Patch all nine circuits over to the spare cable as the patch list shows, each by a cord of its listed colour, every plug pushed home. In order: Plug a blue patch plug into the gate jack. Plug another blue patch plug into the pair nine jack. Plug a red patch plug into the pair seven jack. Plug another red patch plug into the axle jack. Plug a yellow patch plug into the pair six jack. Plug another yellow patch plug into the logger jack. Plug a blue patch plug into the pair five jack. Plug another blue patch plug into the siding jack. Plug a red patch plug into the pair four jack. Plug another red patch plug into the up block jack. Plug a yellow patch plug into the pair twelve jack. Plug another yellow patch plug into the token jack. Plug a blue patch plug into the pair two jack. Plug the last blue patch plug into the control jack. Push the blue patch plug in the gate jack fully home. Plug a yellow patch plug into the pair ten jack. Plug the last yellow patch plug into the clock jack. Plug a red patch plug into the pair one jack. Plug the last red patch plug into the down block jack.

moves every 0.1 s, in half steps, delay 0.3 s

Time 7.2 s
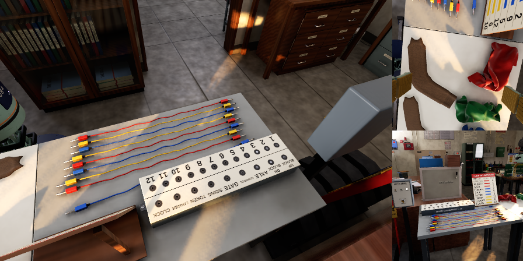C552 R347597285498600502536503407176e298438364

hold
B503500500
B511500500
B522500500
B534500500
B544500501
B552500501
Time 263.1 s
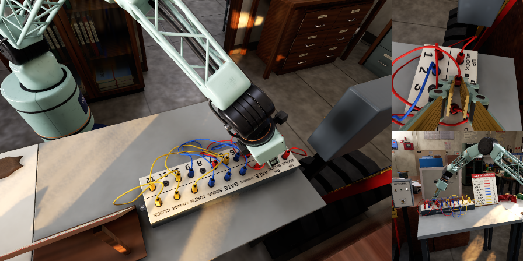C552 R570650340546586521537503407018e440524380

R499494498
R492484496
R483470492
R474458491
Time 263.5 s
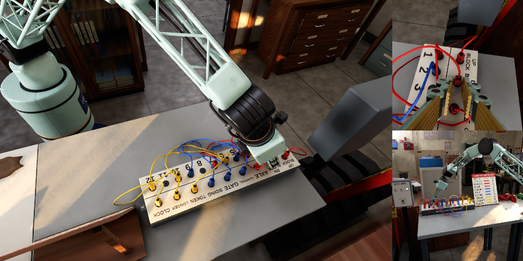C552 R570650340545587521537503407019e440524380

R470444489
R464432486
R460422484
R455414484
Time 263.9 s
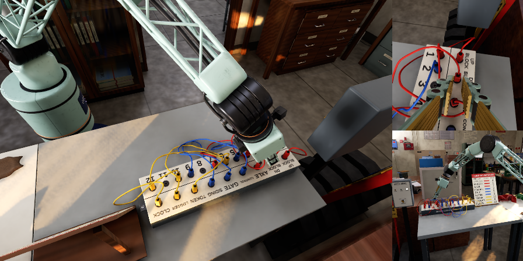C552 R565642338546586521537502407019e435518381

R458410495
R461410510
R468416527499498503521
R476422539
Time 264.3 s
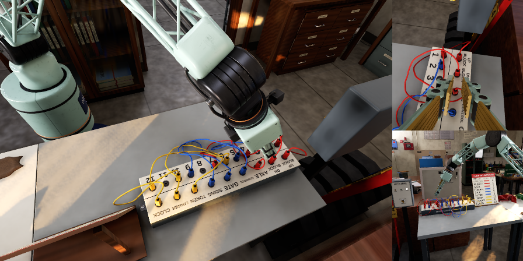C552 R557624335546586520537502407019e425507383

R483434543
R489448541
R495460535
R496470527
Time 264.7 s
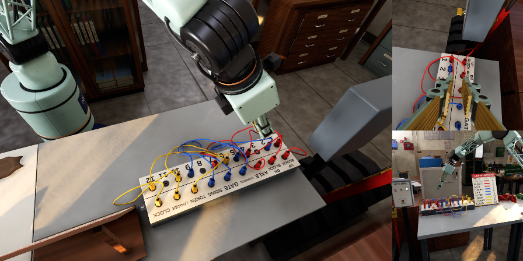C552 R551607342546587520537501407019e417497390

R496482515
hold
hold
hold
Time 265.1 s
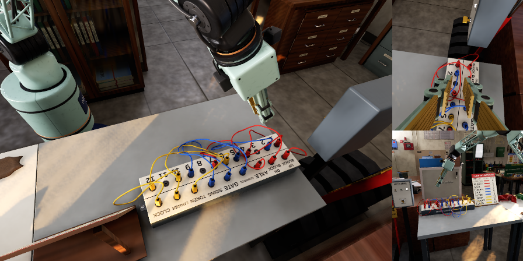C552 R550601348545587520537502407039e414493395

hold
hold
hold
hold
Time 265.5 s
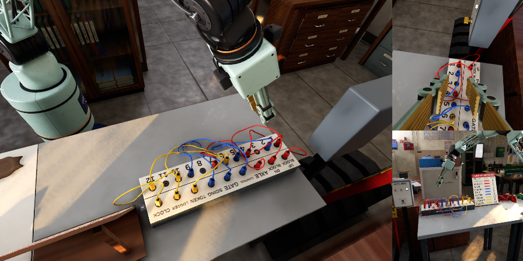C552 R550601348545587520538502407040e414493394

hold
hold
hold
hold
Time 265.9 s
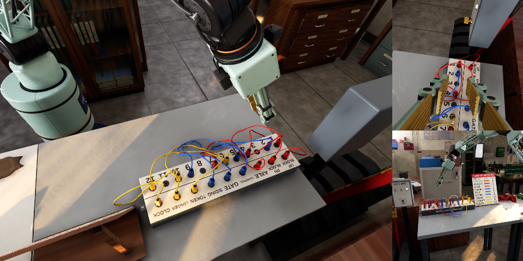C552 R550601348545587521538502407040e414493394

hold
hold
hold
hold
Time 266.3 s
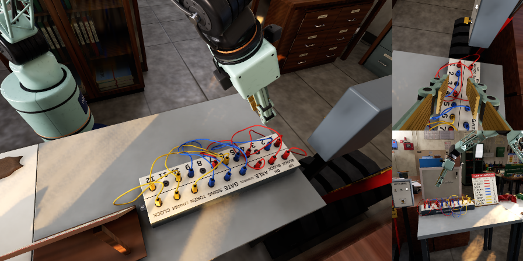C552 R550601348545587521538502407040e414493394

done
